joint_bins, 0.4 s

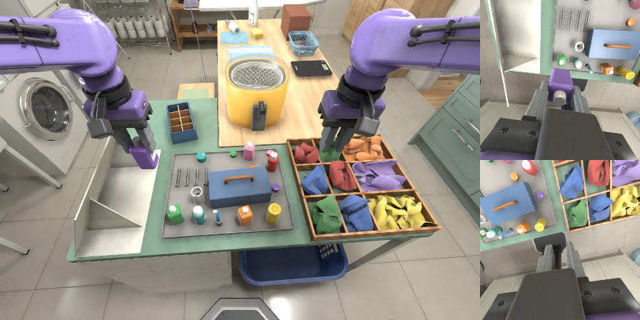R joints 162 30 28 111 -12 -84 60, 444 -201 351, 0 1 -100, 0 -100 -1, 22. L joints 167 27 22 112 -9 -81 54, 441 218 352, 0 -1 -100, 0 -100 0, 38. Torso joints 794. Base. Head 0 52. Camera 126 0 703, 62 0 -79, 0 -100 0

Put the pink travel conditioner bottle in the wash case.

127 128 128 128 128 129 128 60 128 128 128 128 128 128 128 77 128 128 128 169 128 128
